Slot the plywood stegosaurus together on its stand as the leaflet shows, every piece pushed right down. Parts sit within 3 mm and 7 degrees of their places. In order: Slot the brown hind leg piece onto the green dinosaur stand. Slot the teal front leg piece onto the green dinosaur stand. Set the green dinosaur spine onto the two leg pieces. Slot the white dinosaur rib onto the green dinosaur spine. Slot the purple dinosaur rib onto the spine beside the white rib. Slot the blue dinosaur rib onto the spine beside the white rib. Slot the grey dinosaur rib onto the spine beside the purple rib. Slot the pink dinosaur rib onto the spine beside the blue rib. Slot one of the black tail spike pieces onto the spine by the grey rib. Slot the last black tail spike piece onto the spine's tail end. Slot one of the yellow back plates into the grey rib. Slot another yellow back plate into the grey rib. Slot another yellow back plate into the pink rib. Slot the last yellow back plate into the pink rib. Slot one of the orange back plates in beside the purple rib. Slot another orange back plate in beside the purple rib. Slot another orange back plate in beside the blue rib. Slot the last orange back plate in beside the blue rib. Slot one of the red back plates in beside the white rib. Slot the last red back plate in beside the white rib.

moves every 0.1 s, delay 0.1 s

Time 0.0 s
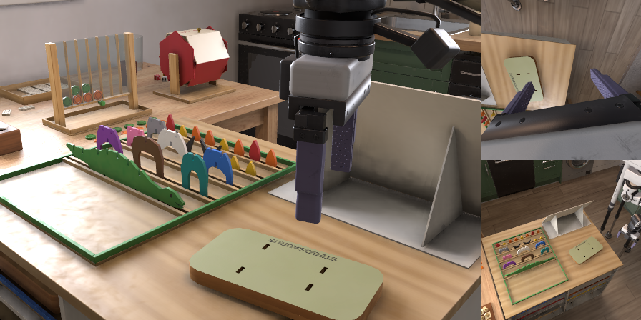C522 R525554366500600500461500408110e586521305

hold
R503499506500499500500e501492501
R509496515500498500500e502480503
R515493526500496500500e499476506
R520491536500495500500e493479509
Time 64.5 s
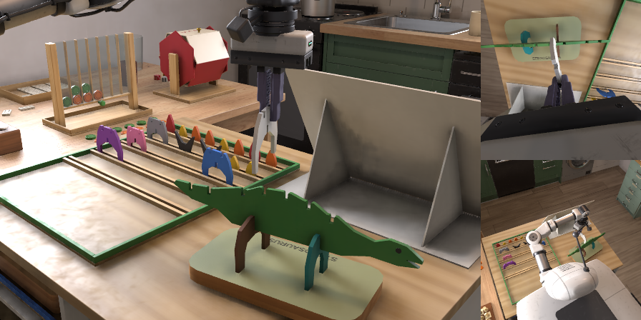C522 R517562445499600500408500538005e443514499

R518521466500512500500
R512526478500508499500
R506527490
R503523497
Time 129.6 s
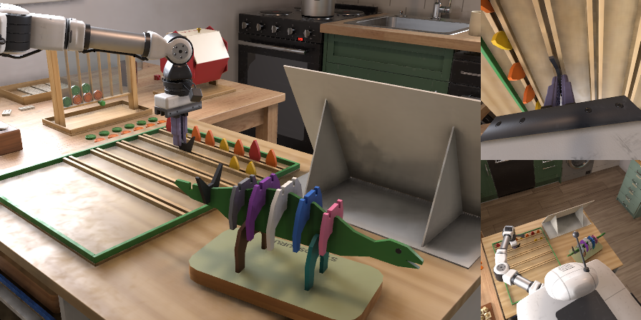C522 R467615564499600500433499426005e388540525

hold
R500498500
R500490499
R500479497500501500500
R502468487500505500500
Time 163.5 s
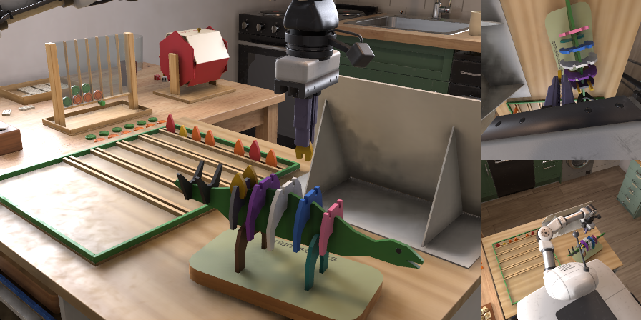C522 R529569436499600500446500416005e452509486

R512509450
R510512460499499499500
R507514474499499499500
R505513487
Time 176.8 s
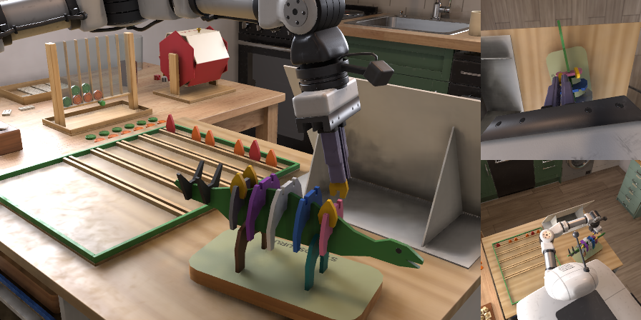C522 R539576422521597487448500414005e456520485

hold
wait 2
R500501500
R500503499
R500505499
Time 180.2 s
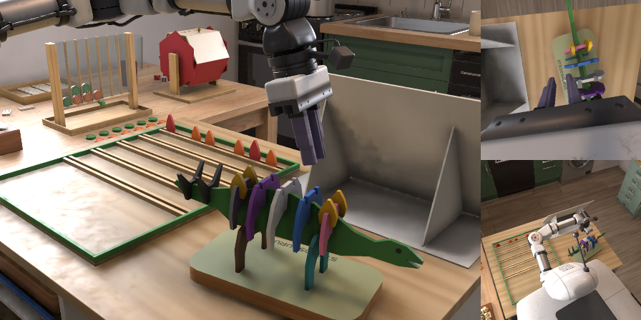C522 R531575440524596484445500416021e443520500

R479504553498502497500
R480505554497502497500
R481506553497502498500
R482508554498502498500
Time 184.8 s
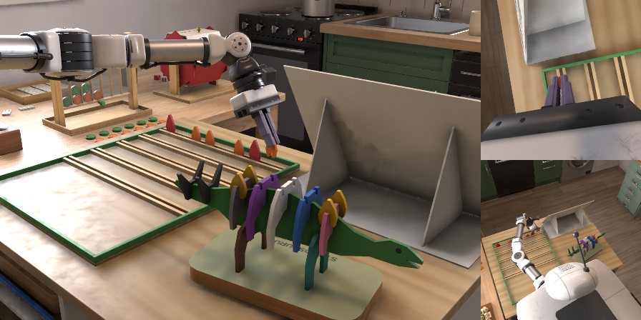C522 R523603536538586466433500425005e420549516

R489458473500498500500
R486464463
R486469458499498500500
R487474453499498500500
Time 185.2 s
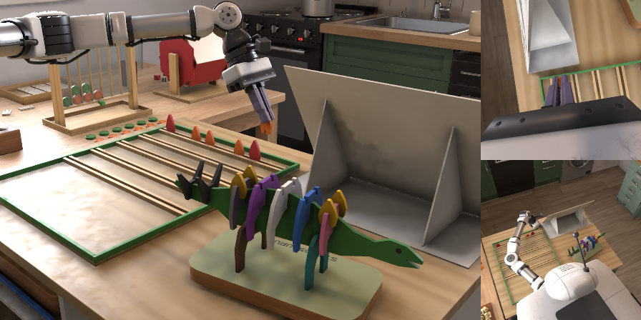C522 R519587524539586467435500424005e410542521

R489477449499498500500
R491479447499498500500
R493482446499498500500e492492502
R493484445500498500500e496493501
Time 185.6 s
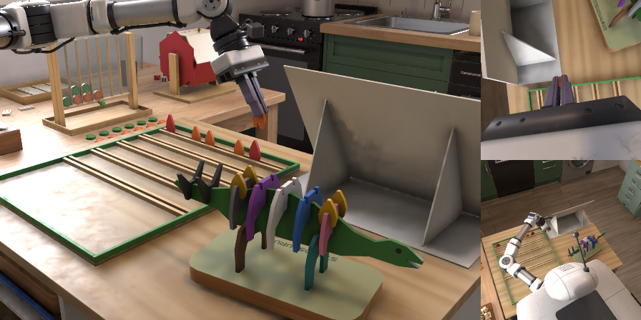C522 R514577504540586468438500422005e402537523

R492486445500498500500e500490500
R493487444500497500500
R494488444499497500500
R496490444499498500500
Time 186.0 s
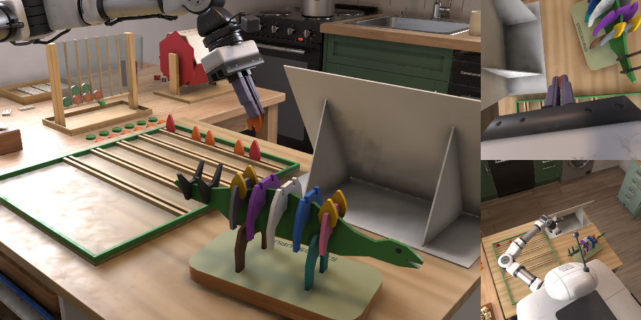C522 R512571481542586470441501419005e401533523

R497492446499498500500
R498493445500498500500
R499493444500498500500
R500495443500498500500
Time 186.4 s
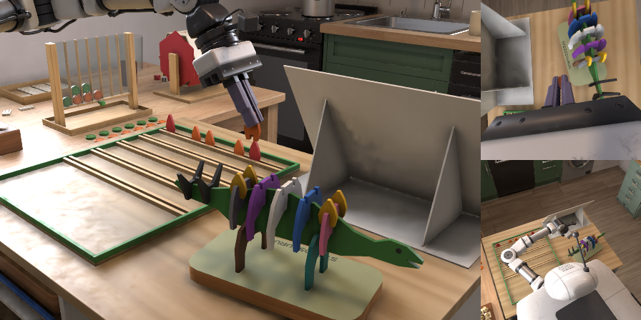C522 R511568458543586471444500417005e407527522

R501498444499497500500
R502501449
R504503455500498500500
R505507467
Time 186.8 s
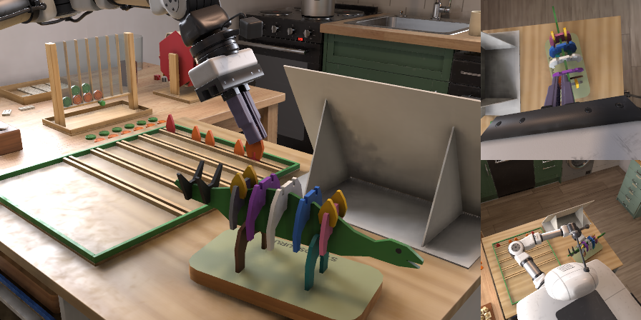C522 R511568436543586472447500415005e420521516

R504510478500499500500
R502509490
R500506497
hold
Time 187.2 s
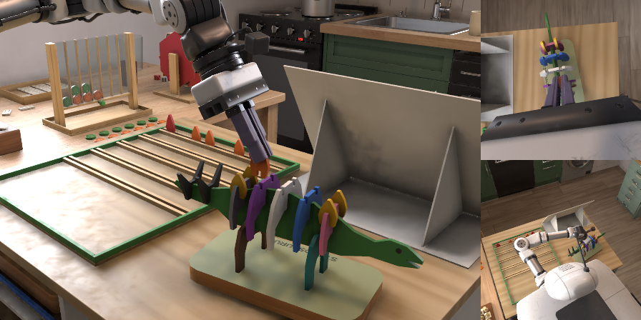C522 R513571428544586473448500415005e428520512

R500502501
R500501500
hold
hold
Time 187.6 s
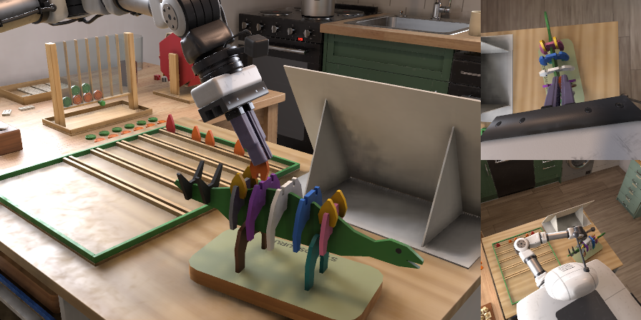C522 R513572428544586473448500415005e428520512

R500501500
R500503500
R500504500
R500505500
R499505499
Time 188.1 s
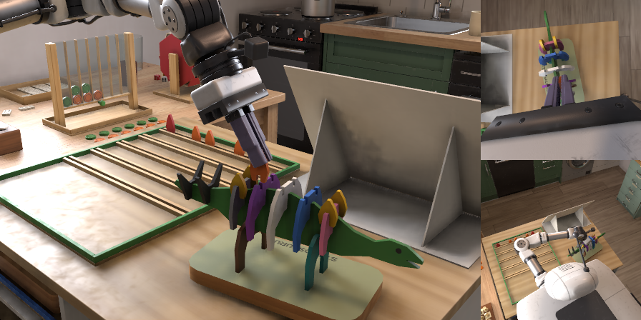C522 R513573428544586473448500415005e428521512

R499505499
R500505500
R500505500
R500505500
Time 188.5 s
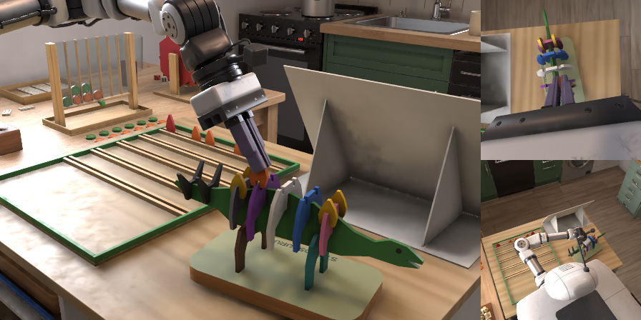C522 R513575428544586473448500415005e428522512

R500505500
R500505500
R500505500
R500504500
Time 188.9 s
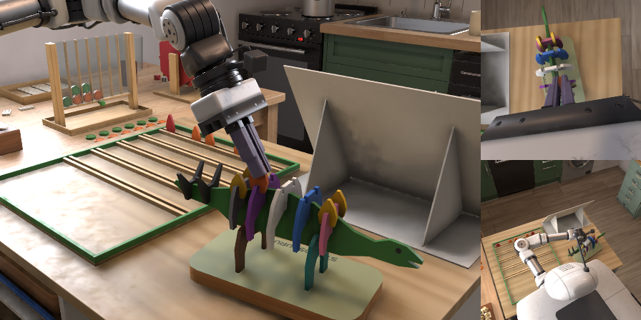C522 R513577428544586473448500415005e428523512

hold
hold
hold
R500503500
R500505500500500500516
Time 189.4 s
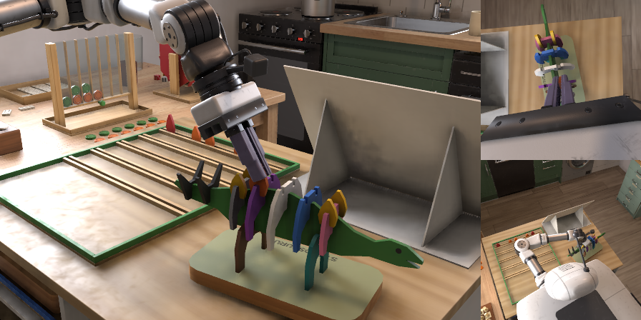C522 R513578428544586473448500415005e428523512

hold
R500502500
hold
R500499500
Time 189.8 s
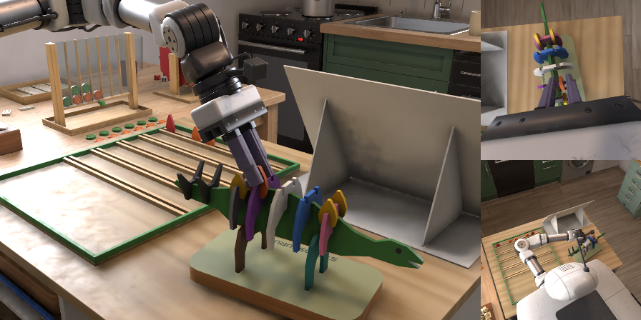C522 R513579428544586473448500415021e428524512

R500491501
R500482502
R500478503
R499480507
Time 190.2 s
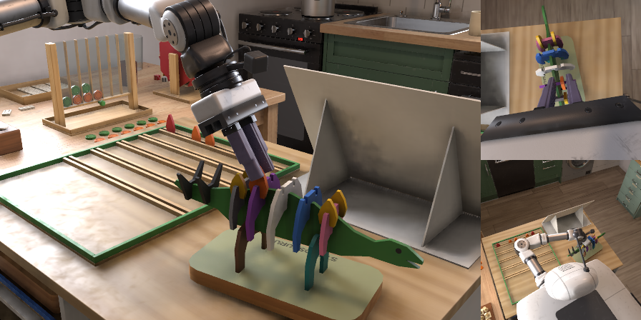C522 R513576428544586473448500415021e428522512

R499484520501501502500
R498489534503501504500
R498493547503502505500
R497496554504502506500
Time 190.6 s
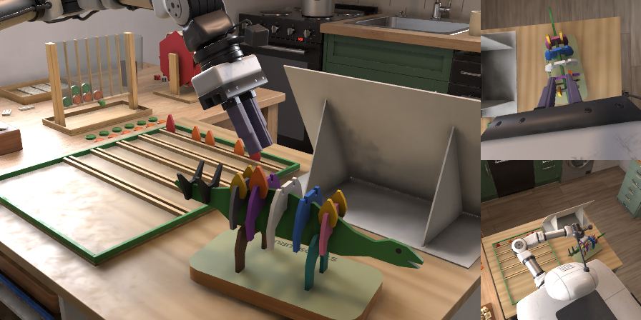C522 R512569436541587474447500415021e423519514

R497498557504502506500
R497500556504502506500
R496503556504502506500
R496505556504503506500
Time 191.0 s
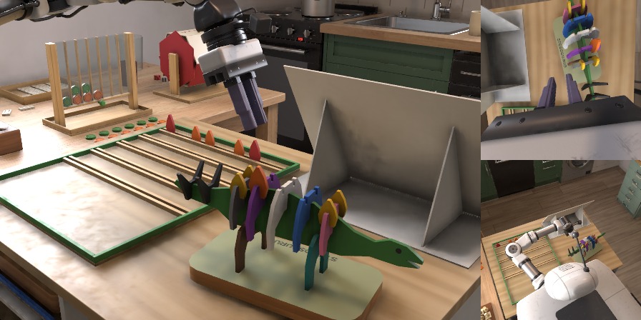C522 R511568459533592478444500417021e414519518

R496505556504503506500
R496505557504502506500
R496506557505502505500
R495507558505502505500
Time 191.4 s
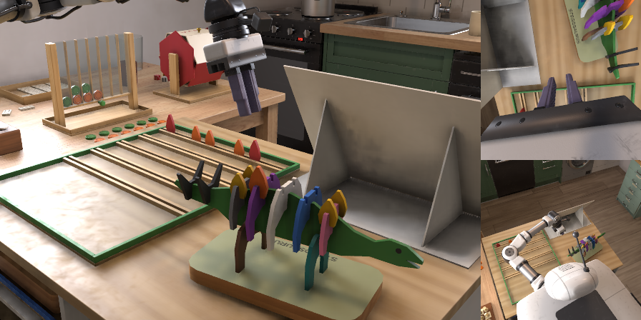C522 R509570482524595481441499419021e409520520

R495508558505502506500
R496509557505502506500
R497512556505502506500
R498514556505502505500
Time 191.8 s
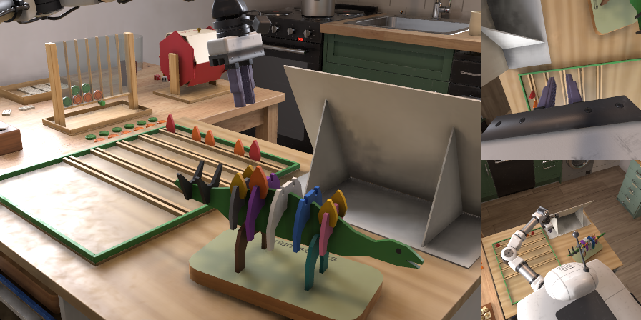C522 R507573506516598487439500421021e407521521

R498516555505502505500
R497518554505502505500
R497520552505502505500
R497523550504502505500
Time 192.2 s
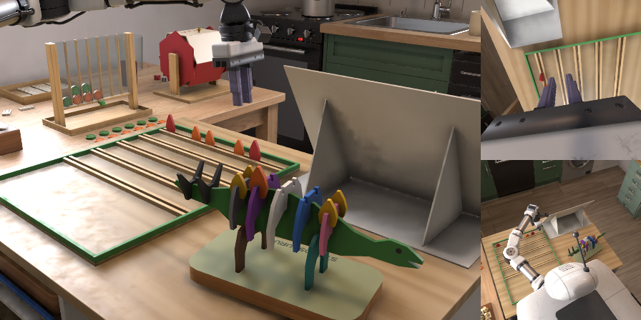C522 R505579528509599492436500423021e411523520

R497529548504502504500
R497534543504502504500
R498537533504501503500
R500536523503501502500
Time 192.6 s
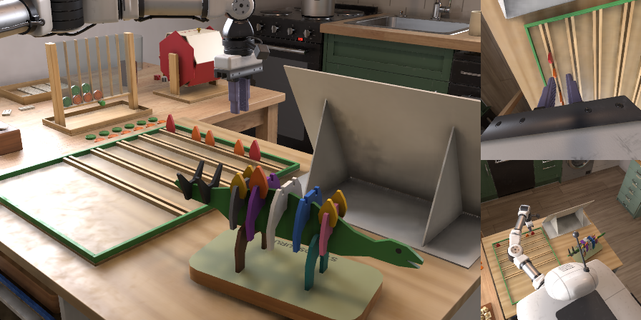C522 R504590548502600497434499425021e418529518

R501531513
R501523505
R500513501
R499506500501500500500
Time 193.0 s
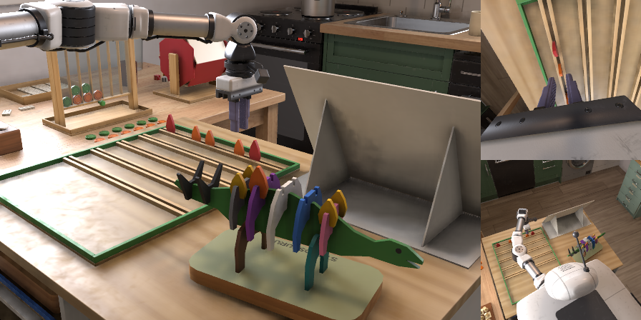C522 R503603554500600499434499425021e423535516

hold
hold
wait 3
R500509500
R500518500
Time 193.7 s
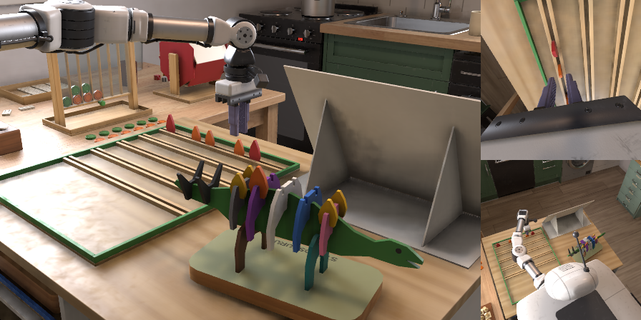C522 R503605555500600500433500425021e422536516

R499523500
R499519500500500500496
R500513500
hold
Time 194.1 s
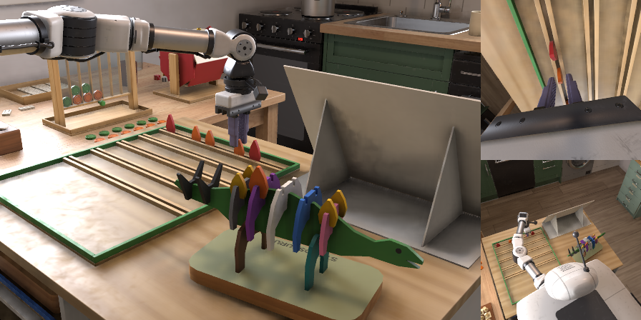C522 R503612555500600500434500425021e423540516

R501501500500500500506
R500500500
R500500500500500500483
hold
hold
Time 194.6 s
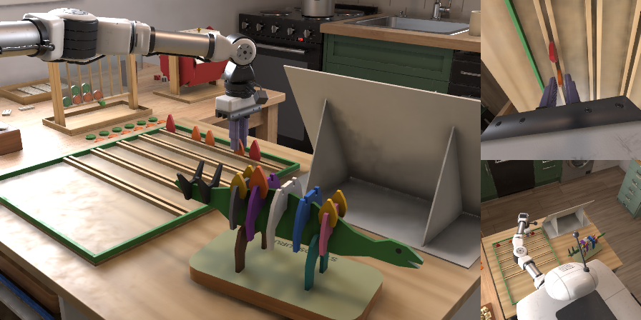C522 R503614555500600500434500425017e423541515

hold
hold
hold
R500495500
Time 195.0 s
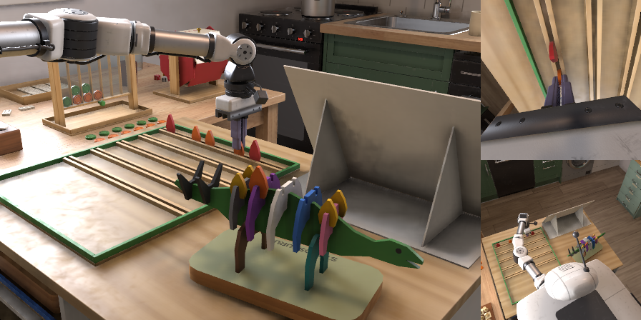C522 R503614555500600500434500425005e423541515

R499485499
R499471497
R500459495
R501452489500499500500
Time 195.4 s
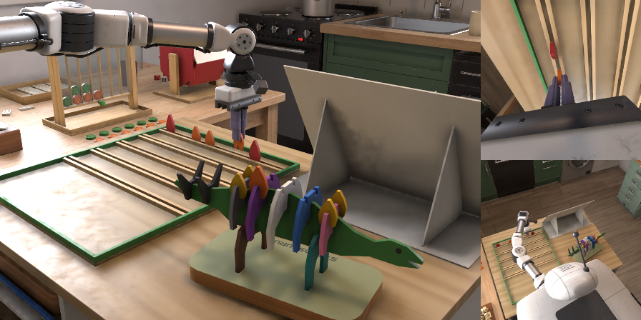C522 R503606554500600500434500425005e422538516

R503450481
R503452472500499500500
R503456465499498500500
R503462459
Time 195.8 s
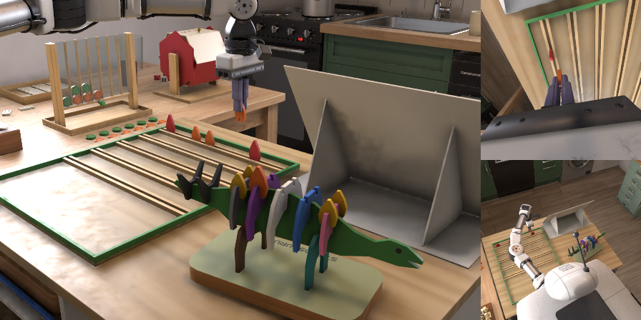C522 R504586545500600501435501424005e419527517

R503468454499498500500
R503473451500498501500
R504478449500498501500
R506481448499498500500
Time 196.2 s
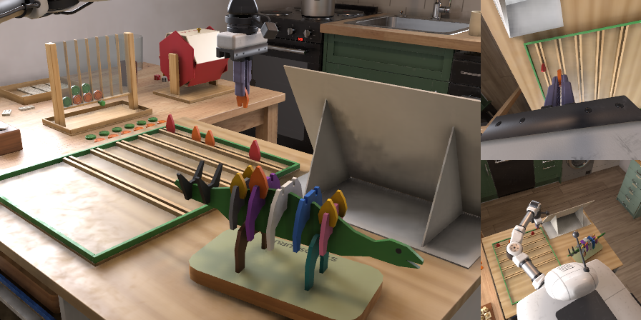C522 R505573526500600501437500422005e416518517

R506485447499497500500
R507487446
R507490444500498500500
R507493444500498500500
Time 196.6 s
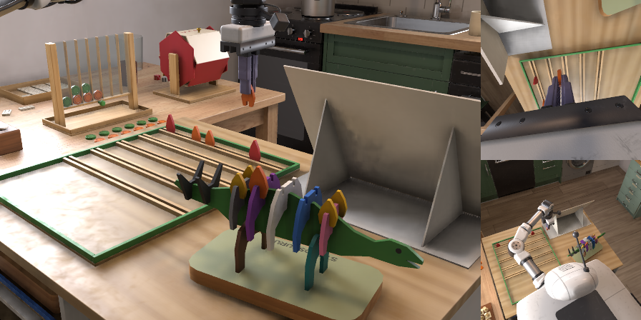C522 R508567504500600500439500420005e418513515

R507495444499497500500
R507495443499497500500
R506496442
R506499443500498500500
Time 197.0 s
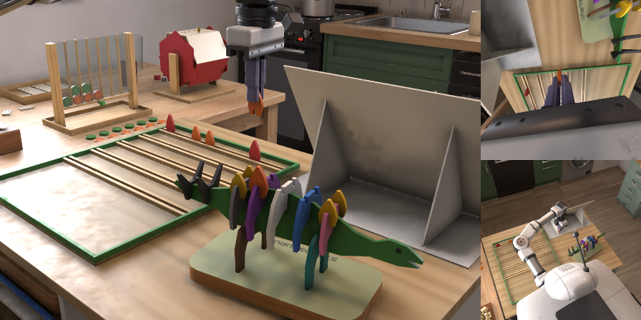C522 R511564481500600500443500418005e425510511

R507501446500498500500
R506504446500497500500
R505505445
R504507446499498500500e525505481
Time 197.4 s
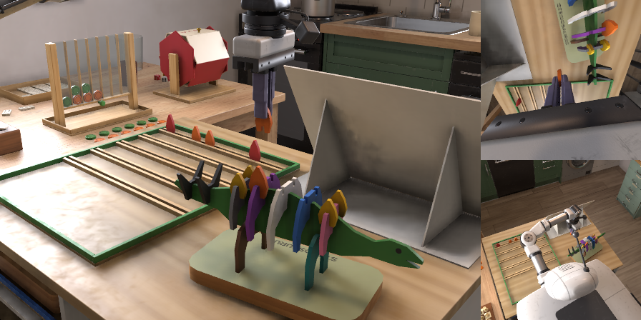C522 R514565458500600500446500416005e434508504

R503508451499498500500
R502510460500498500500
R502511471
R502511483
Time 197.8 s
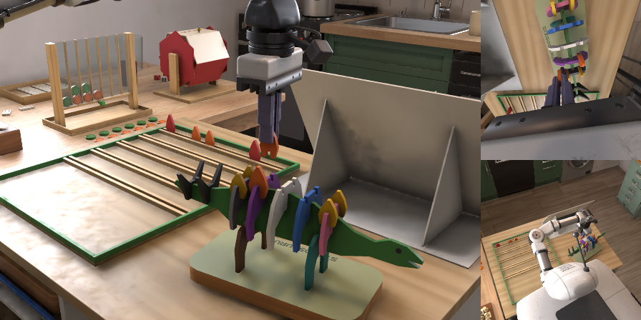C522 R515569439500600500448500415005e444509496

R501508493
R500505499
R500502500
R501501500
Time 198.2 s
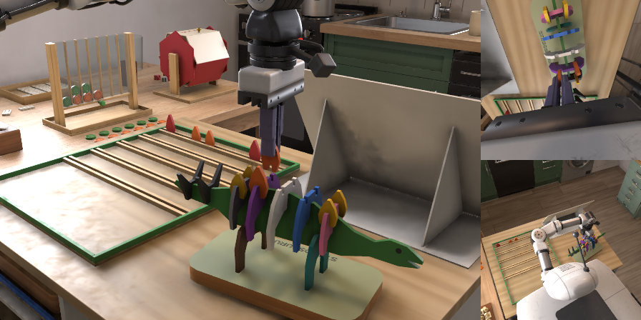C522 R515572437500600500448500415005e446511494

hold
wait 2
R499501500
R499503499
R499505499
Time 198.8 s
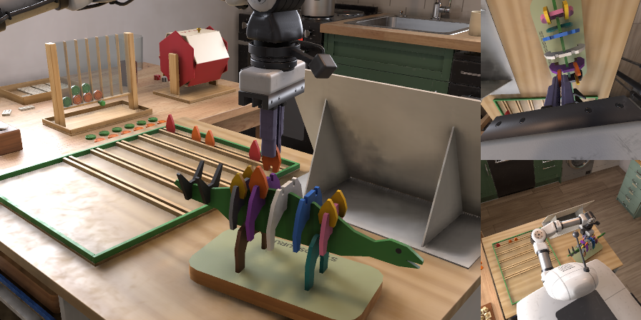C522 R516572436500600500448500415005e446511494

R500505499
R500505500
R500506500
R500506500
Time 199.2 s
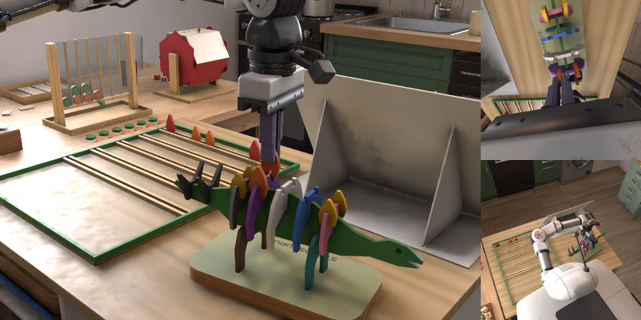C522 R515574436500600500448500415005e447512494

R500506500
R500505500
R500505500
R501505501
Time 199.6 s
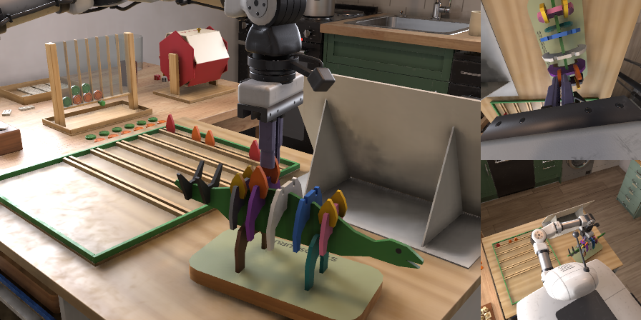C522 R515576436500600500448500415005e447513494

R501505501
R500504500
hold
R500501500
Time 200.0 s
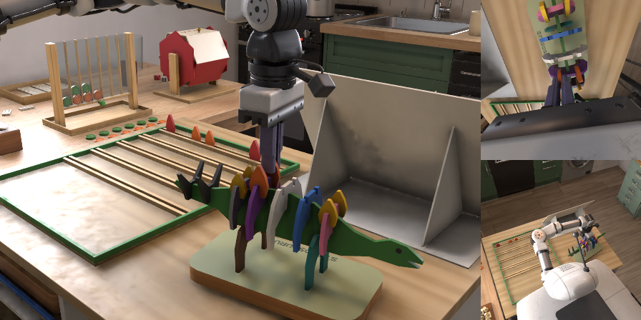C522 R516578436500600500448500415005e447514494

hold
hold
hold
R500502500
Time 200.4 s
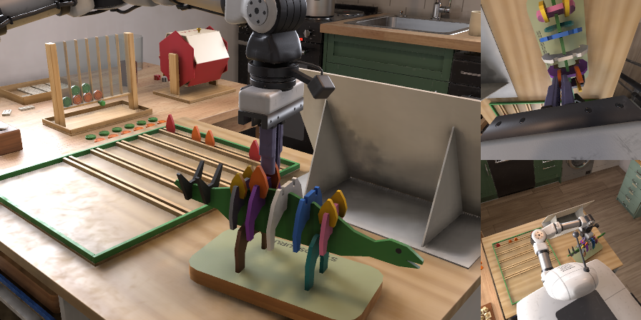C522 R516579436500600500448500415005e447514494

R500504500500500500516
hold
R500503500
hold
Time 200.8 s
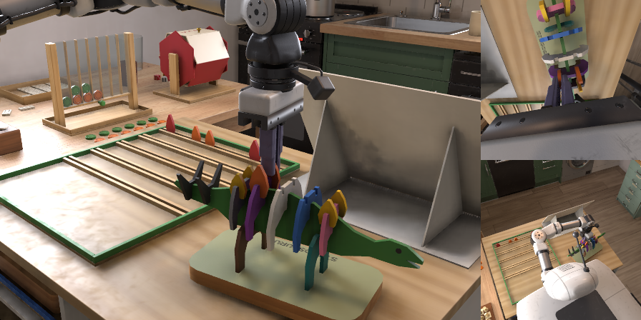C522 R516579436500600500448500415005e447514494

hold
hold
R500498500
R499490500
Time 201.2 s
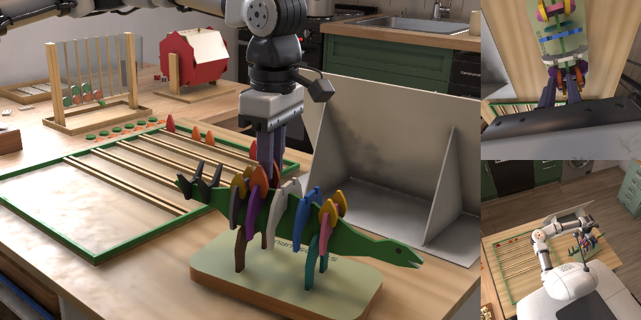C522 R516580436500600500448500415021e447514494

R499481501
R498476506
R497477515
R494483531500501500500
